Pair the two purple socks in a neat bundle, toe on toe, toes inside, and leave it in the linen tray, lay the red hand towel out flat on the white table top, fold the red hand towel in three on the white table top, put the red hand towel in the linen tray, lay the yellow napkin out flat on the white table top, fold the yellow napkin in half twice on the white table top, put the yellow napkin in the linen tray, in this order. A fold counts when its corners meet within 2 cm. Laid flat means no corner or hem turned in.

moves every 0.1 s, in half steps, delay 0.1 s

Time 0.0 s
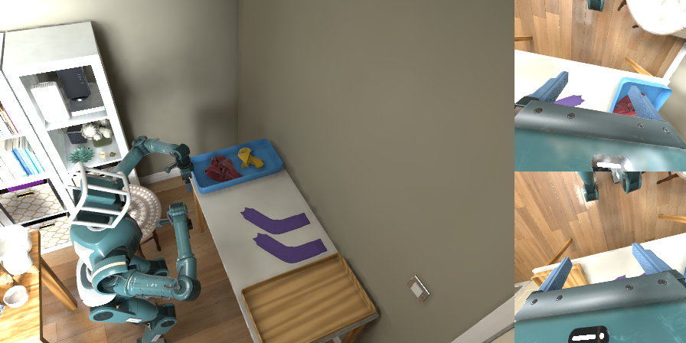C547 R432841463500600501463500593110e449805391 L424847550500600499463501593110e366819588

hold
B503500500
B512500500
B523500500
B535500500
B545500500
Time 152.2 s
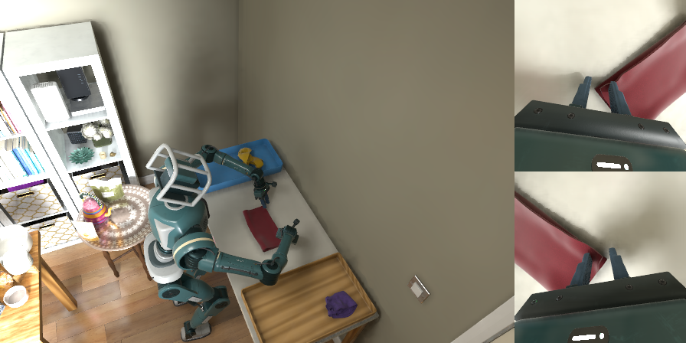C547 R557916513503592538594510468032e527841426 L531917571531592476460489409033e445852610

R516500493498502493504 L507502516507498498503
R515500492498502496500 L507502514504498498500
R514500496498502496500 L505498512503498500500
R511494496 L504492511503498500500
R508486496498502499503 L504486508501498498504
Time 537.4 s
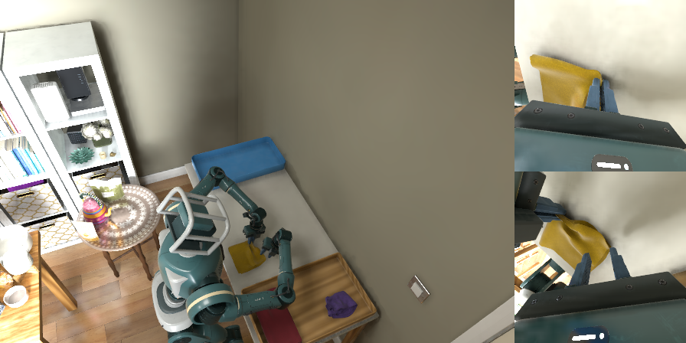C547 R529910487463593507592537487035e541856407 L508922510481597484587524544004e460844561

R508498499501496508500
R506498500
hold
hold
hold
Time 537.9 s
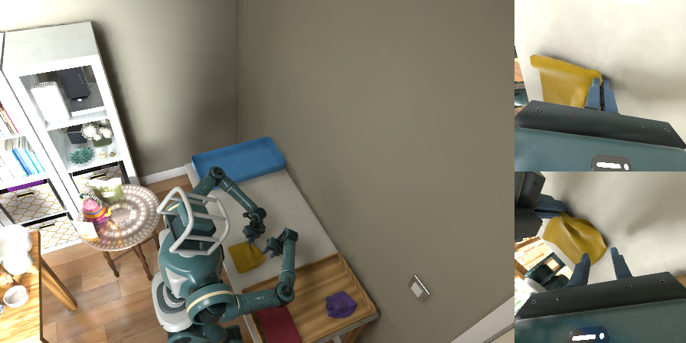C547 R531910487457590505589544490038e540856409 L508922510481597484587524544004e460844561

R500502500500498503500
R502504501501498508503
R503506503501496514500
R503508503501496517497
R503510503502496520500
R506512502500496521500
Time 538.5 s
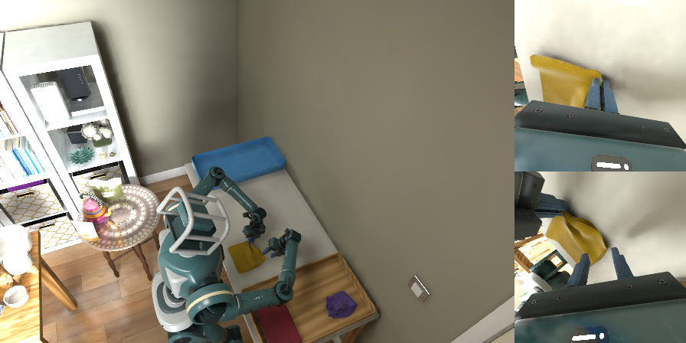C547 R531911487449586505585552493036e539857411 L508922510481597484587524544004e460844561

R505512504500498518500
R503512503501498514500
R499514502501500511500
R493516502501500508497
R490516502500500506500
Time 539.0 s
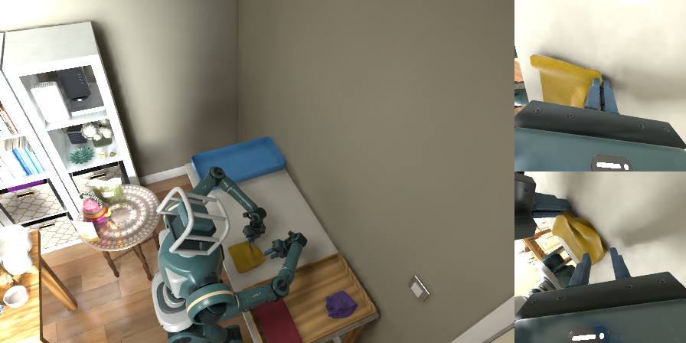C547 R532914488436577504576564495035e535859417 L508922510481597484587524544004e460844561

R489516501500500506500
R486514501
R486512501
R487508500
R487504500500500500503
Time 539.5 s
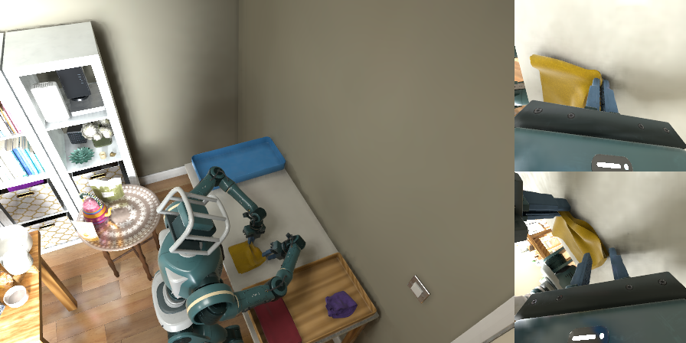C547 R529918488433574505574567495032e533862418 L508922510481597484587524544004e460844561

R489502501
R489502501500500500496
R489504501
hold
R497500500
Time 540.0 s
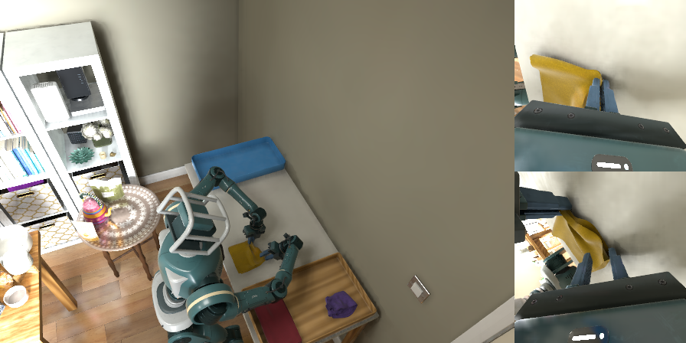C547 R526919488433574505574567496030e533863416 L508922510481597484587524544004e460844561

hold
hold
hold
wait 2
R504500501
R510500501
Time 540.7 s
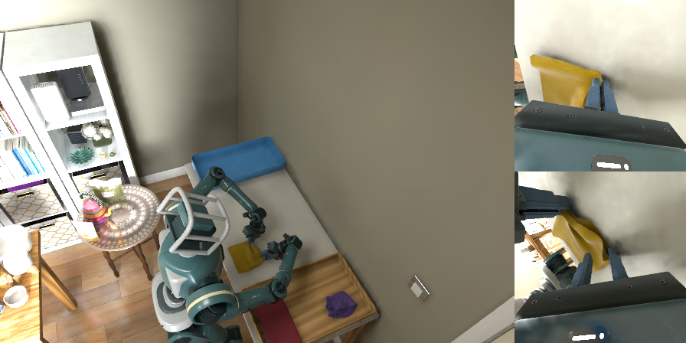C547 R525919488433574505574567496030e533863416 L508922510481597484587524544004e460844561

R514498499
R517498499
R518500500 L499500502
R518500500500500500505 L497496500
R516498500 L497492500500500500490
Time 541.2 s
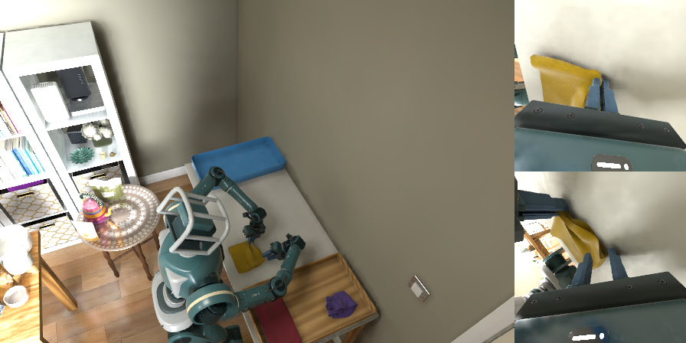C547 R529919488433574505574567496031e533862418 L508922510481597484587524544004e459844561

R514496499500500497500 L498488499
R511494499500500494500 L497486497
R513492498499500492503 L497482497499502502500
R511492499499500492500 L495480496496502505500
R510492501499500492500 L495476496495500506500
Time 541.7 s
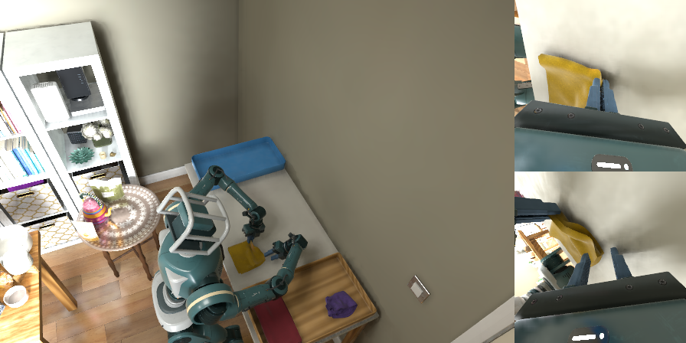C547 R533917487436577504576564495038e534860419 L507919509481597484587525543004e459843561

R506494500500500494500 L494474495495500506500
R504494498500500494500 L495472493494500508500
R503498500500500497500 L494472492492500509500
R503500500500500500505 L494472492492502509500
R500500500 L492472494492502509500
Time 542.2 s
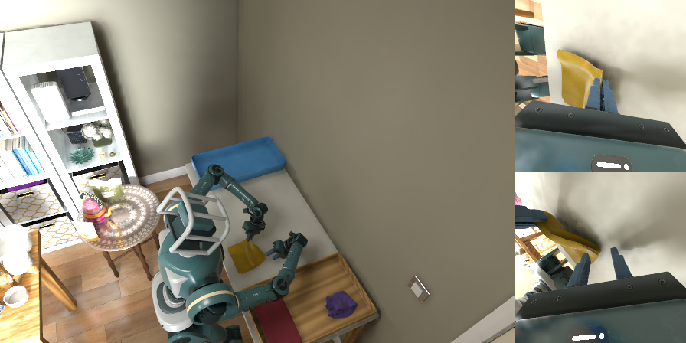C547 R534916487439579504579561495038e535859417 L505911508474594478585533542004e459841562

L495474493494500508500
R500500500500500500497 L495478496494500508500
L495482496495500506500
L497486497496502505500
L500492497497502503500
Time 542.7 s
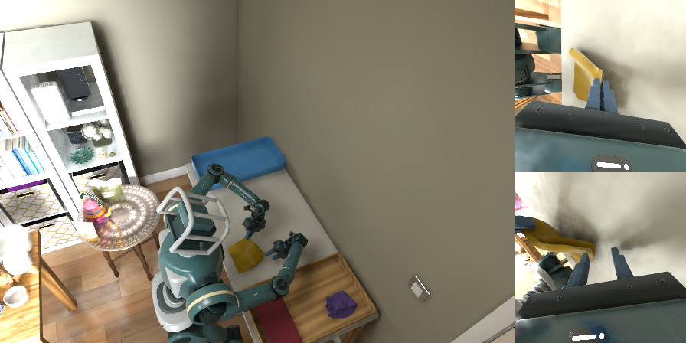C547 R534916487439579504579561495040e535859417 L504905506468591474583540539004e459840562

hold
L500500500
hold
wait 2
R501498498501498498500 L498496499
R503494497504496495504 L500492497
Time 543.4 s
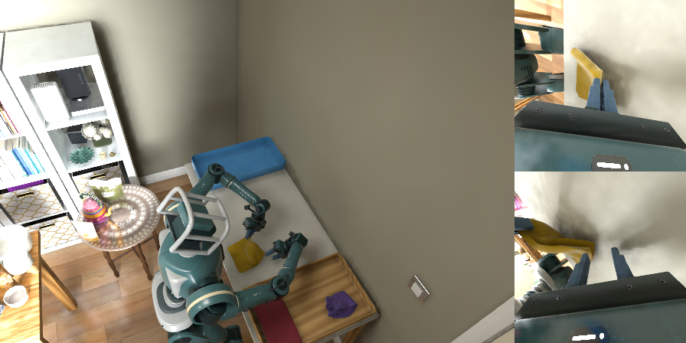C547 R534916487439579504579561495040e535859417 L504905506467590473583542538004e459840562

R507488495508494494500 L501486496501502498500
R508482494511492491500 L502482491501504498500
R508478491513490488500 L503476490501506498500
R509474489516488487500 L502472488501506498500
R510472488517486486500 L502468488504506498500
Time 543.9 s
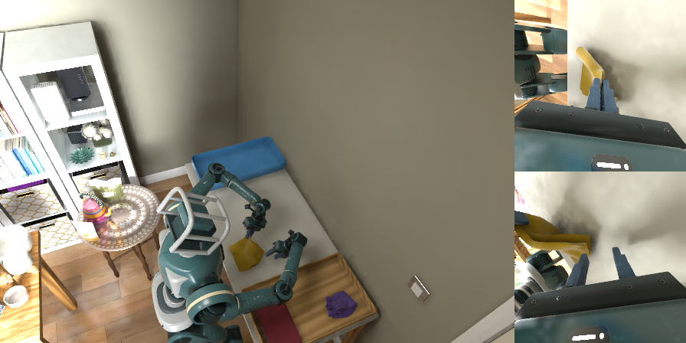C547 R536911486446584507584554506044e538857412 L504900504467591475584540536004e460838561

R512470486519486484500 L503468490504508498500
R512468486520486486500 L503466490503508497500
R509468486520486488505 L502466488503508497500
R508470488519488490500 L502468491503506497500
R506474490517490489503 L502470494504506498500
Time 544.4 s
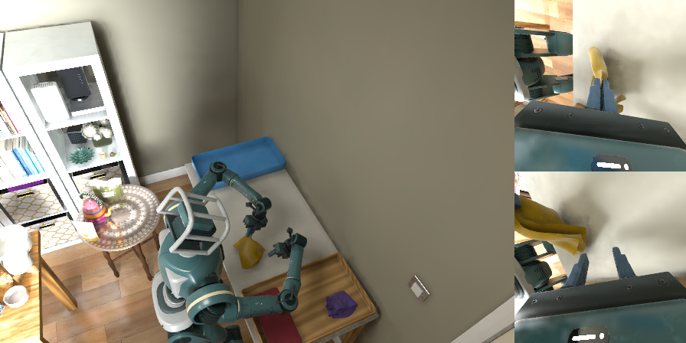C547 R538903483455588516588540526049e543855401 L505891501468593480588537531004e463834560

R503474490516492490500 L502470494503506497500
R502474488516490490500 L502472494504508495500e507478498
R502472488518490491500 L503472497504508495500
R499470489519492490500 L504470498504508495500
R498468487519492490500 L504468498505506494500
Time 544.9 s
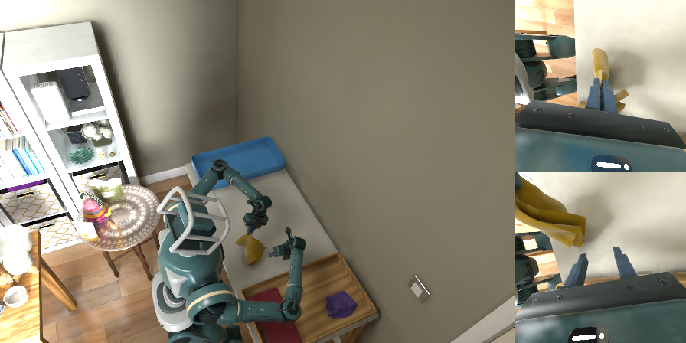C547 R539895480462588527588526539047e545853391 L505884500471594485591532527004e465830560

R496466486519492493504 L505468497505506494500
R496468486519492493500 L505468497505508494500
R495468488519492493500 L505468497505508494500
R493468489519494493500 L504468498505508494500
R495470488518494494500 L504470501505506494500
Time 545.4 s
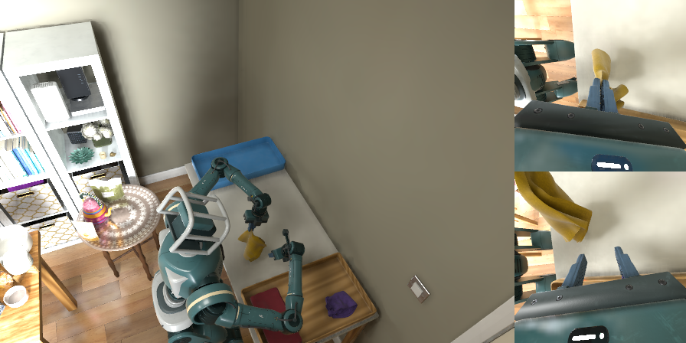C547 R538886476467585540587511548051e546853381 L507875500476597492594526522004e467825559

R496474489517494496500 L506474500504506493500
R495476490515496497503 L504476498502506494500
R495480493513496498500 L504480498504506495500
R495484493510496498500 L503482500503504497500
R498488496506498500500 L503488500503504497500
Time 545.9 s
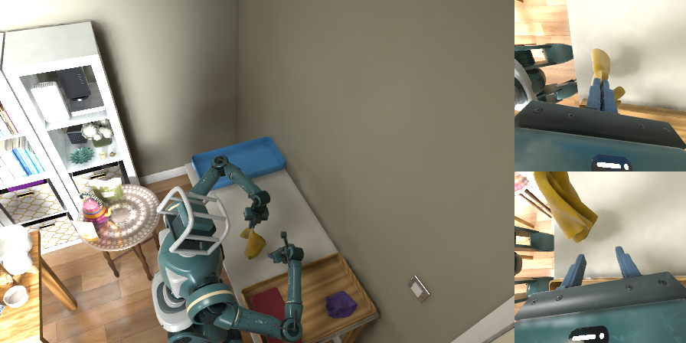C547 R537879474468580550585501553054e545853373 L508869499480598496596520518004e468821558

R497492497504500501500 L502492501
R498496499503500500500
hold
hold
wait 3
R499500502503496503500 L500500500498504499500
